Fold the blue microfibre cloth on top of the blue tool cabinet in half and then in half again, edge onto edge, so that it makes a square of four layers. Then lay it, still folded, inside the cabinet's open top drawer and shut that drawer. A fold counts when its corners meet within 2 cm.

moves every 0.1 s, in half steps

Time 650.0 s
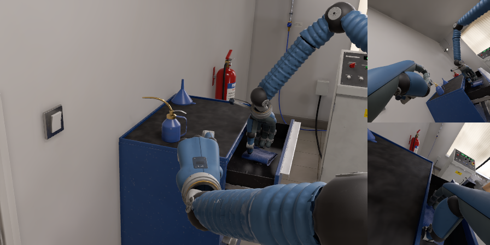C521 R583690669491600500549505587085t525530697i537641700m507641699r477642693e639536614 L512633501493564576506577436000t556376651i550325693m510436604r482440595e552561343

Ri500494500m500496500r500494500
Ri500494500m500496500r500494500
Ri500494500m500496500r500494500
Ri500494500m500496500r500495500
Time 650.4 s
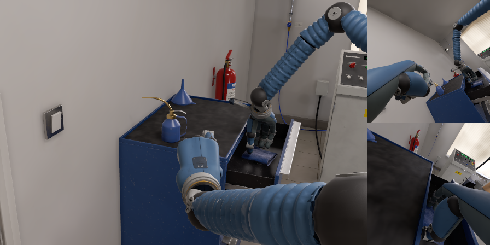C521 R583690669491600500549505587079t525530697i538634699m507636699r477635693e639536614 L512633501493564576506577436000t556376651i550325693m510436604r482440595e552561343

Ri500495500r500495500
Ri500495500m500497500r500495500
Ri500496500m500497500r500496500
Ri500496500m500497500r500496500
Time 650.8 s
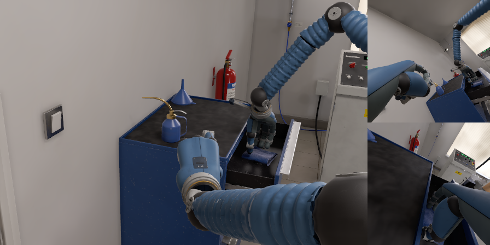C521 R583690669491600500549505587074t525530697i537627700m507632699r477629693e639536614 L512633501493564576506577436000t556376651i550325693m510436604r482440595e552561343

Ri500496500m500497500r500496500
Ri500496500m500497500r500496500
R502494496m500497500r501496500
R497494483503500499500m500497500
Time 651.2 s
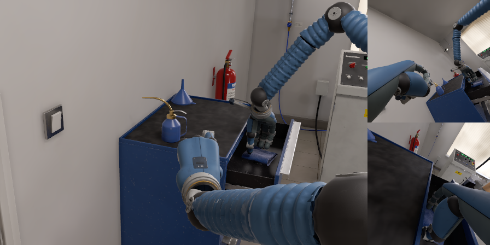C521 R583690669491600500549505587069t525530697i537623700m507628699r478624693e639536614 L512633501493564576506577436000t556376651i550325693m510436604r482440595e552561343

R491494467m500497500
R486494454504500497500m500497500
R485494451504500495500m500497500
R485494451503500493500m500497500
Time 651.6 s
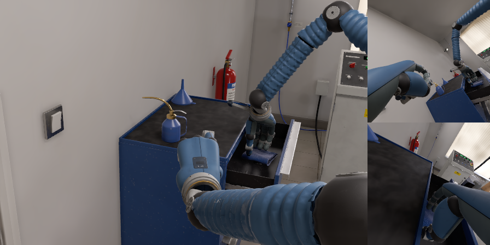C521 R581690663492600502549502587067t525530697i537622700m507624699r478623693e635535611 L512633501493564576506577436000t556376651i550325693m510436604r482440595e552561343

R485494451503500495500
R485494451503500495500
R485494451502500496500
R487498457502500496500
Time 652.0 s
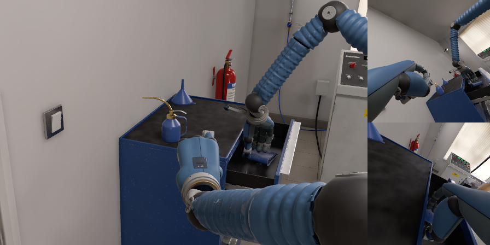C521 R578689655496600504550499587066t525530697i537622700m507622699r478623693e629534606 L512633501493564576506577436000t556376651i550325693m510436604r482440595e552561343

R489502462502500496500
R494508475
R498512486
R500514496
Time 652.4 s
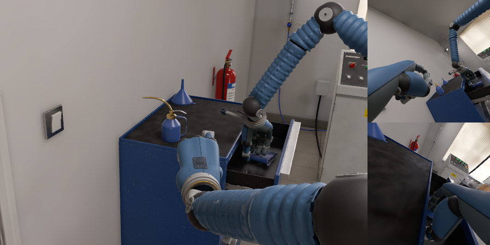C521 R576691650497600505550497587066t525530697i537622700m507622699r478623693e625535603 L512633500493564576506577436000t556376651i550325693m510436604r482440595e552561343

R501512498
R503510499
R503508499
R503508499
